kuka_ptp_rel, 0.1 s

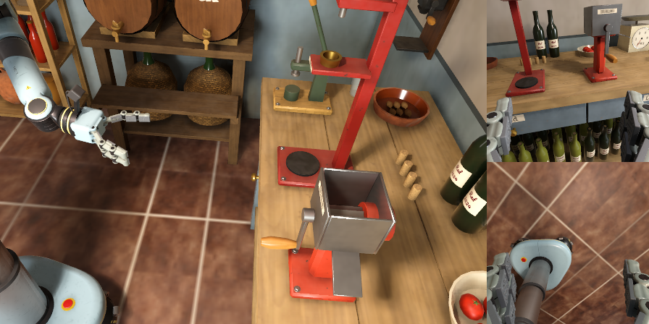R joints 30 0 86 0 -115 0, 515 -241 1060, 0 0 -100, 0 -100 0, 104. L joints -46 13 117 -95 -44 -73, 275 427 1063, 81 59 -7, 58 -81 -11, 104. Torso joints 662. Camera 871 154 1631, -49 51 -71, 67 74 7

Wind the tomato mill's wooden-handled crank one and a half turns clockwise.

R: PTP_REL {A1 0.14, A2 0.00, A3 -0.31, A4 0.00, A5 0.12, A6 0.00}
L: PTP_REL {A1 2.87, A2 -0.59, A3 -0.78, A4 2.39, A5 0.63, A6 -2.81}
L: GRIP(101.0)
